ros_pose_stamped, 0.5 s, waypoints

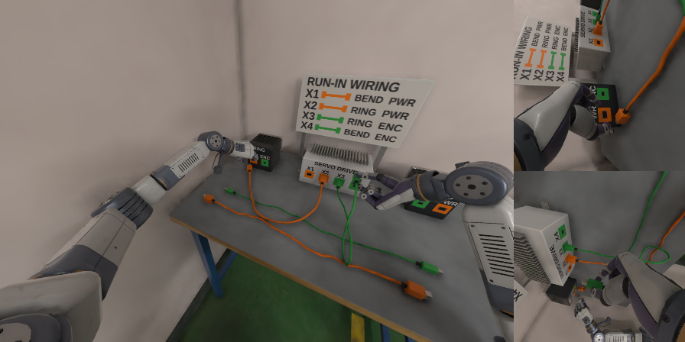R 595 -157 177, 64 76 -11, -9 -6 -99, 5, tips 17 32 125, 16 59 126, 6 45 63, -10 43 56, -22 42 51. L 760 244 79, 64 7 -77, -24 96 -12, 24, tips 15 -20 124, 15 -74 125, 7 -44 74, -10 -40 66, -21 -39 59. Base. Head 16 36. Camera 134 24 498, 78 22 -59, 28 -96 0
right_pose: {position: {x: 0.5949, y: -0.1566, z: 0.1771}, orientation: {x: -0.695, y: 0.263, z: -0.219, w: 0.632}}
right_gripper: {position: 0.0052}
right_thumb: {thumb_x: 0.0172, thumb_y: 0.0317, thumb_z: 0.1246}
right_index: {index_x: 0.0156, index_y: 0.0589, index_z: 0.1257}
right_middle: {middle_x: 0.0064, middle_y: 0.0448, middle_z: 0.0626}
right_ring: {ring_x: -0.0102, ring_y: 0.0432, ring_z: 0.0555}
right_little: {little_x: -0.0222, little_y: 0.0421, little_z: 0.0505}
left_pose: {position: {x: 0.7597, y: 0.2443, z: 0.0790}, orientation: {x: -0.137, y: 0.930, z: -0.015, w: 0.341}}
left_gripper: {position: 0.0240}
left_thumb: {thumb_x: 0.0151, thumb_y: -0.0198, thumb_z: 0.1242}
left_index: {index_x: 0.0153, index_y: -0.0741, index_z: 0.1251}
left_middle: {middle_x: 0.0066, middle_y: -0.0436, middle_z: 0.0737}
left_ring: {ring_x: -0.0098, ring_y: -0.0403, ring_z: 0.0661}
left_little: {little_x: -0.0210, little_y: -0.0389, little_z: 0.0595}
base: {forward: 0.0000, left: 0.0000, turn_left: 0.000}
head: {pan: 0.281, tilt: 0.629}

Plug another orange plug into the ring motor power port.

right_pose: {position: {x: 0.5950, y: -0.1563, z: 0.1770}, orientation: {x: -0.696, y: 0.263, z: -0.219, w: 0.632}}
right_gripper: {position: 0.0000}
right_thumb: {thumb_x: 0.0194, thumb_y: 0.0506, thumb_z: 0.1186}
right_index: {index_x: 0.0188, index_y: 0.0403, index_z: 0.1185}
right_middle: {middle_x: 0.0064, middle_y: 0.0448, middle_z: 0.0628}
right_ring: {ring_x: -0.0103, ring_y: 0.0434, ring_z: 0.0553}
right_little: {little_x: -0.0218, little_y: 0.0422, little_z: 0.0506}
left_pose: {position: {x: 0.7705, y: 0.2478, z: 0.0500}, orientation: {x: -0.130, y: 0.930, z: -0.012, w: 0.344}}
left_gripper: {position: 0.0235}
left_thumb: {thumb_x: 0.0146, thumb_y: -0.0194, thumb_z: 0.1242}
left_index: {index_x: 0.0153, index_y: -0.0736, index_z: 0.1250}
left_middle: {middle_x: 0.0066, middle_y: -0.0432, middle_z: 0.0733}
left_ring: {ring_x: -0.0099, ring_y: -0.0405, ring_z: 0.0661}
left_little: {little_x: -0.0207, little_y: -0.0397, little_z: 0.0593}
base: {forward: 0.0000, left: -0.0002, turn_left: 0.000}
